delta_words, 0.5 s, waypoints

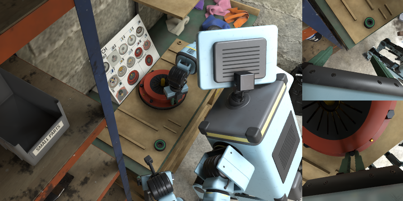R 120 1166 804, 0 100 0, 93 0 38, 14. L 11 1083 381, -9 88 47, 98 0 19, 110. Base. Camera 1237, 0 82 57, 100 0 0

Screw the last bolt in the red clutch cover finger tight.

R left 3 up 1 cw 24 close 14 L up 1 tipaway 0 B500500500
